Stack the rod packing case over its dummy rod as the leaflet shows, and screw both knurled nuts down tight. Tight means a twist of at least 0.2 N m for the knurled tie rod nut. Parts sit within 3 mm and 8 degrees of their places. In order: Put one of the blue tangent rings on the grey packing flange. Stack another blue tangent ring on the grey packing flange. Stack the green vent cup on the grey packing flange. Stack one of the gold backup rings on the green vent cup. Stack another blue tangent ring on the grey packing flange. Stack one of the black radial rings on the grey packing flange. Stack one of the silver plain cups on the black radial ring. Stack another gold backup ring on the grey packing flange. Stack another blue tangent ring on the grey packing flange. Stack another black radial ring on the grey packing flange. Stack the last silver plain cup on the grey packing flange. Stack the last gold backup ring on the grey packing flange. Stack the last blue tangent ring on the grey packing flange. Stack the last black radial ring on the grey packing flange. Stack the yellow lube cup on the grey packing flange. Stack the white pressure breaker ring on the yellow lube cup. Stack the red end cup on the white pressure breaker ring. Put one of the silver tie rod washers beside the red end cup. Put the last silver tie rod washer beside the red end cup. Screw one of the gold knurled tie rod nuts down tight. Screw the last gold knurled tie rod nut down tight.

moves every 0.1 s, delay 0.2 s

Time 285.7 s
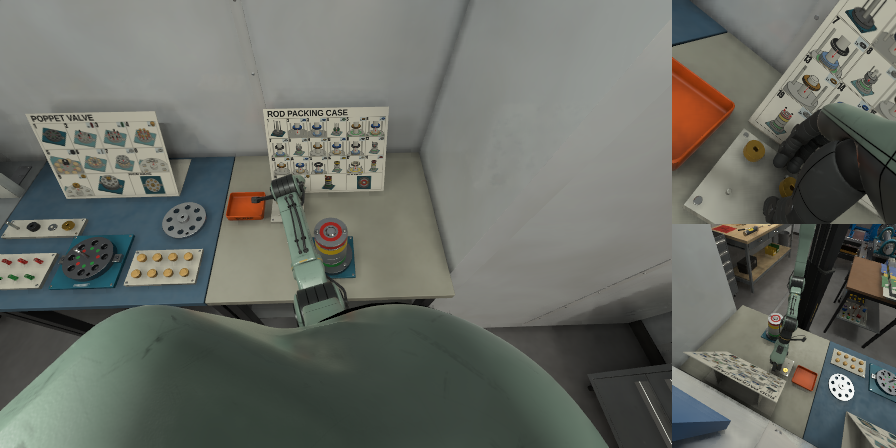C558 R460714404500600500496500600036t519530648i530581650m508589650r487548579e491654292 E534558

Ri500495500m500495500
Rt500502500i500495500m500496500
Rt500502500i500495500m500496500
Rt500503500i500495500m500501500
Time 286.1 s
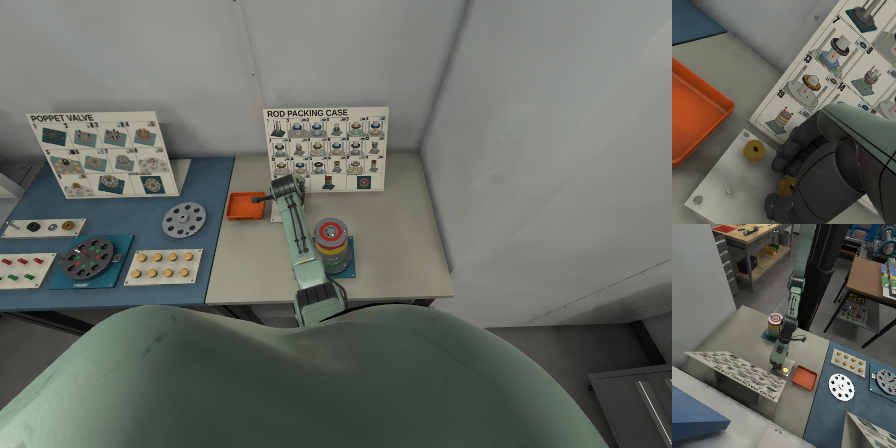C558 R460714404500600500496500600027t520533648i530575650m508583650r487548579e491654292 E534558

Ri500495500m500501500
Rt500503501i500495500
Rt500503500i500495500
Rt500504500i500495500
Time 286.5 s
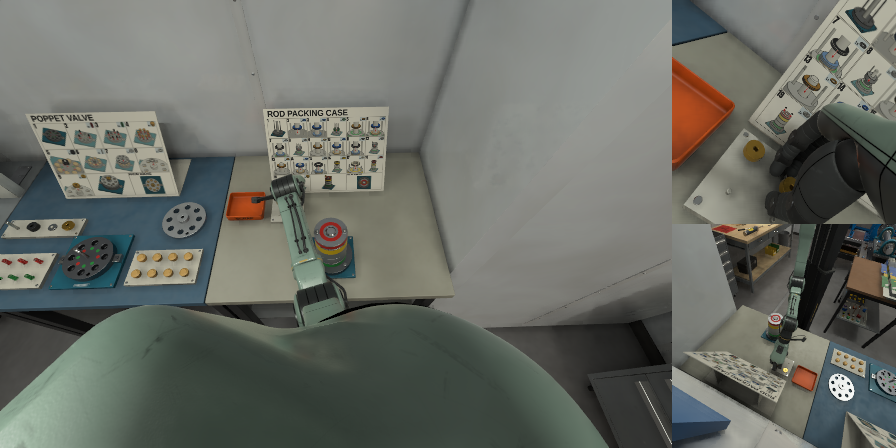C558 R460714404500600500496500600021t520536648i530569650m508583650r487548579e491654292 E534558

Rt500505500i500494500
hold
Rt500504500
Rt500504500
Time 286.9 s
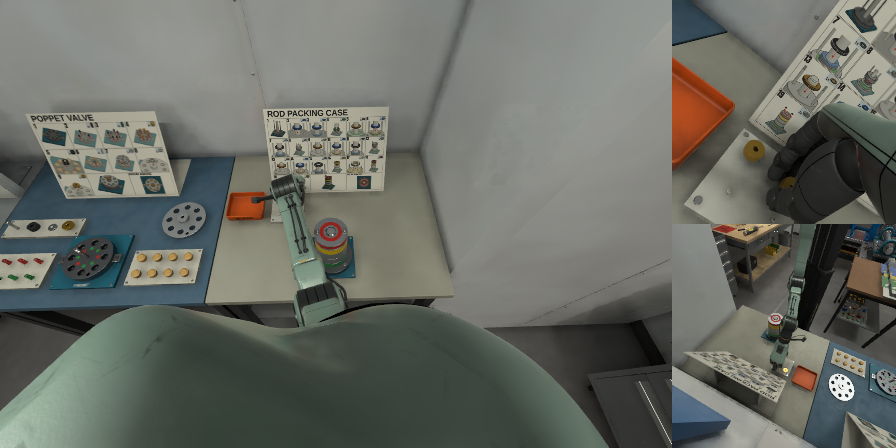C558 R460714404500600500496500600013t520541649i531562650m508583650r487548579e491654292 E534558

Rt499504500
Rt499504500
Rt500504500
Rt500505500
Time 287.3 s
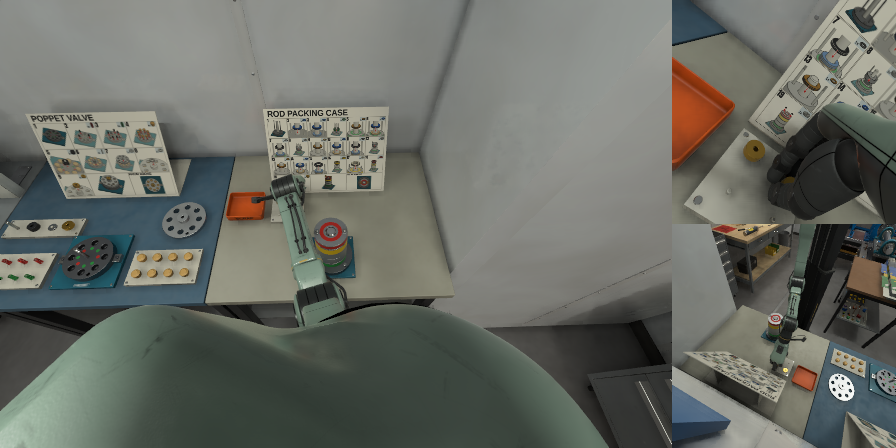C558 R460714404500600500496500600008t519545649i530561650m508583650r487548579e491654292 E534558

Rt500501500i500499500
Rt500505498i499496499m500497499r500500499
Rt501506497i499495498m500496499r500500497
Rt501508497i499494498m500495499r500500496
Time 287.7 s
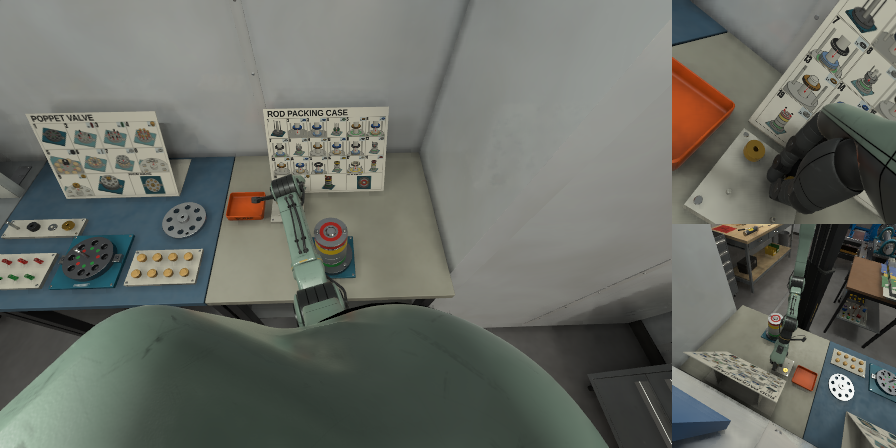C558 R460714404500600500496500600005t520548649i530561650m508583650r487548579e491654292 E534558

Rm500495499
Rt501508498r500500497
Rt501509497i498494498m500495499r500500497
Rr500500497
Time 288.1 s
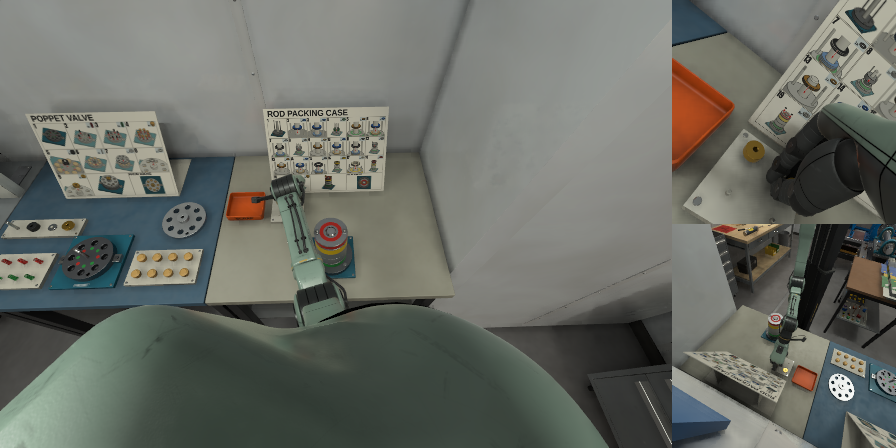C558 R460714404500600500496500600002t519550648i531560650m508581650r487548575e491654292 E534558

Rt501501499i500501500m500497499r499500500
R500500499t501488501i501513501m500501500r500500504
Rt501480501i501523500m500503500r500500507
Rt500480501i501522499m500503500
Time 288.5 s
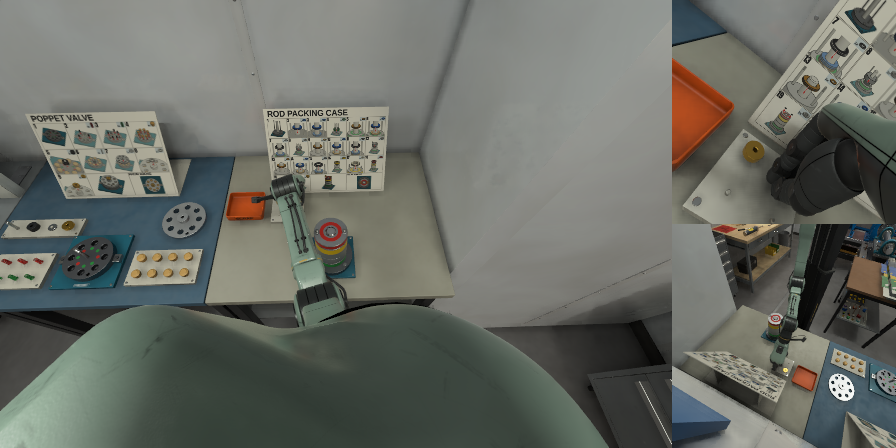C558 R460714404500600500496500600005t519548648i531562651m508581650r486548574e491654292 E534558

Ri500514499m500503500
hold
hold
hold
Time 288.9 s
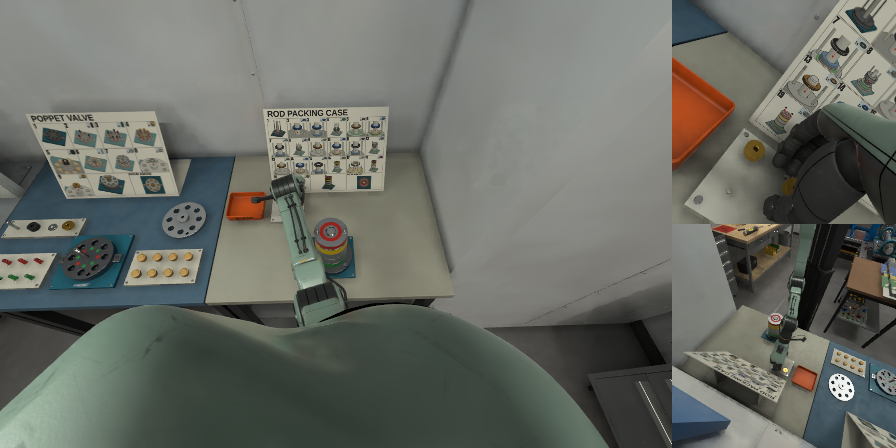C558 R460714404500600500496500600037t519528649i531584650m508585650r487548579e491654292 E534558

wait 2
R500499500
Rt500503500i500498500m500499500
R500499500t500506500i500495500m500495500
Ri500495500
Rt500505500i500495500m500495500
Rt500504500i500495500m499500500
